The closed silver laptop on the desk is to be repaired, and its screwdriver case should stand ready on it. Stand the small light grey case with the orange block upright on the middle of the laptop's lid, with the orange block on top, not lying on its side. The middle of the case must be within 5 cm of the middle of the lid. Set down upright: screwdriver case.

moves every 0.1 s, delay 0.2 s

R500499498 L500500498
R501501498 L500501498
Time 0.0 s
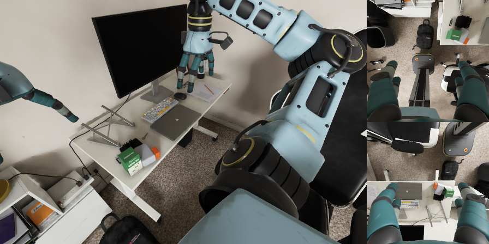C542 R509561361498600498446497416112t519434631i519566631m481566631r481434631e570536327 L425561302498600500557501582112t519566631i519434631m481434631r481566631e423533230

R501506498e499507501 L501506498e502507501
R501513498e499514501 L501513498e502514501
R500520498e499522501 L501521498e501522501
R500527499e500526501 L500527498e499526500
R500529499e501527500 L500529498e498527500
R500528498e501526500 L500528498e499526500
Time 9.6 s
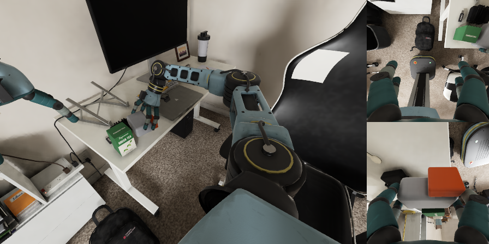C542 R455616374459585465563498422105t519440631i519561631m481560631r481440631e540563346 L425561302498600500558501582112t519566631i519434631m481434631r481566631e423533230

R514485528515494490500
R515486531518493488500
R514487531519492487500
R515489530519492486500e485489501
R515491528520492486500e488489501 Le502503502
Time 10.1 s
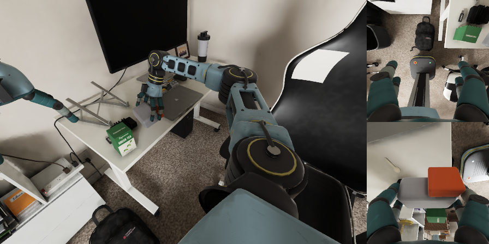C542 R461611385473594480568504427105t519440631i519561631m481560631r481440631e537561346 L425561302498600500557501582112t519566631i519434631m481434631r481566631e423533230

R515493527520493486500
R515494526520492486500
R515494526520492486500
R515495526520492486500
R515496525520492486500
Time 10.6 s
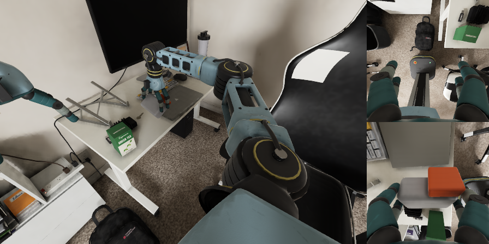C542 R467608398493600505578509438105t519440631i519561631m481560631r481440631e533557347 L425561302498600500557501582112t519566631i519434631m481434631r481566631e423533230

R515496525520492486500
R514497525520492486500
R513499526520492487500
R514500526520492487500
R515500526520492486500
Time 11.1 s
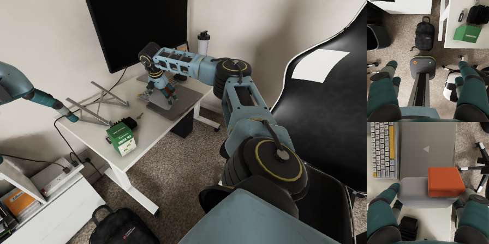C542 R474607410510594533586508449105t519440631i519561631m481560631r481440631e532556347 L425561302498600500558501582112t519566631i519434631m481434631r481566631e423533230

R516501526520492486500
R516502527520492486500
R516504529520492486500
R516507531520492486500
R516511531519492487500
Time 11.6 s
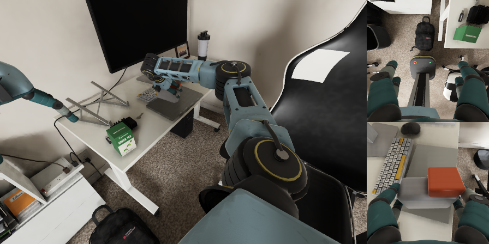C542 R480607423522578559592503461105t519440631i519561631m481560631r481440631e533557347 L425561302498600500557501582112t519566631i519434631m481434631r481566631e423533230

R516515529517493489500
R513519522513494492500
R510522514509496494500
R505522506
R502519501
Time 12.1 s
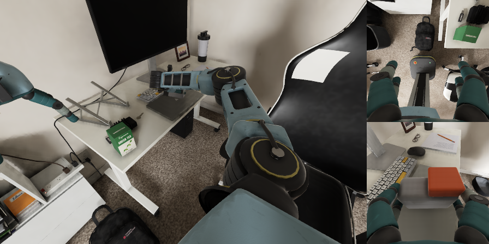C542 R487613436527558577595496470105t519440631i519561631m481560631r481440631e532561347 L425561302498600500558501582112t519566631i519434631m481434631r481566631e423533230

R501515499
R501511498
R500507498e494501500
R500504498e494500500
R500502498
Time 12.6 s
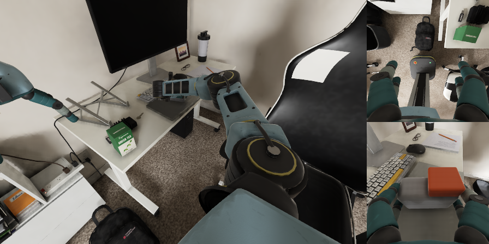C542 R487620438527555579596495471105t519440631i519561631m481560631r481440631e530564347 L425561302498600500557501582112t519566631i519434631m481434631r481566631e423533230

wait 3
Rt499526503i501458502m501457501r501541502
Rt500508502i500486503m500486503r500514503
Rt500499500i500501500m500501500r500499500
Rt500497500i500503500m500503500r500497500
Rt500495500i500504500m500504500r500495500
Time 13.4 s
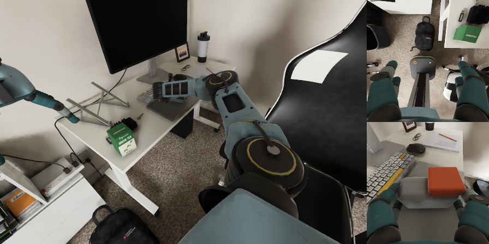C542 R487622438527555579596495471107t519439631i519562630m481561631r481439631e529564347 L425562302498600500557501582112t519566631i519434631m481434631r481566631e423533231

R501502499t500486495i500513495m500513495r500485494
Rt499486493i500513494r500488494
Rm500508496r500492496
Rt500498498i500502498
Rt500502501i500498500
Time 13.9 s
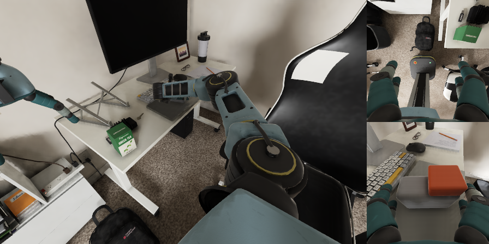C542 R487622438527555579596495471112t519424625i519576626m481574627r481426627e529564347 L425562302498600500558501582112t519566631i519434631m481434631r481566631e423533230

R500498497i500497501
R498492490
R496484482
R494473472
R493463464
R491458461
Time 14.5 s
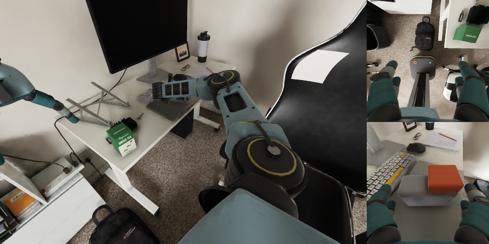C542 R487621435527555579596495471112t519425625i519575625m481575626r481424626e531564347 L425562302498600500558501582112t519566631i519434631m481434631r481566631e423533230

R490456462
R490461468
R492469475
R495480484
hold
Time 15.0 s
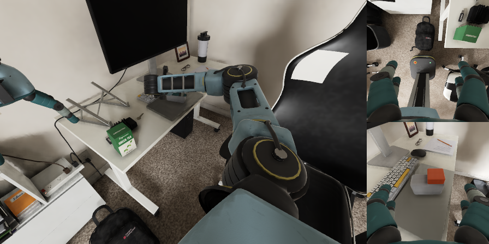C542 R483605421526555580596495472112t519425625i519575625m481575626r481424626e539559346 L425562302498600500557501582112t519566631i519434631m481434631r481566631e423533230

hold
hold
hold
hold
hold
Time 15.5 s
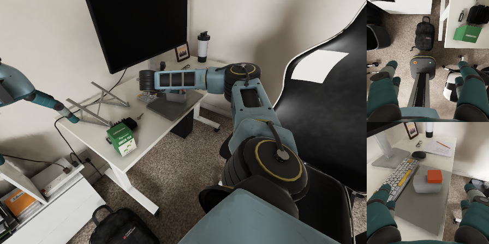C542 R482600417527555579596495471112t519425625i519575625m481575626r481424626e539558346 L425562302498600500558501582112t519566631i519434631m481434631r481566631e423533230

hold
hold
hold
hold
hold
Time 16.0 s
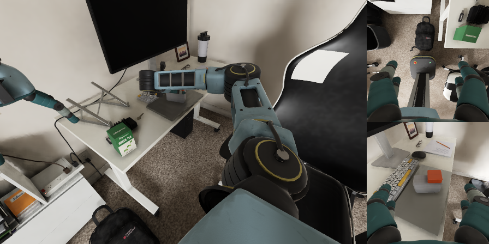C542 R482600417527555579596495471112t519425625i519575625m481575626r481424626e539558346 L425562302498600500558501582112t519566631i519434631m481434631r481566631e423533230

done
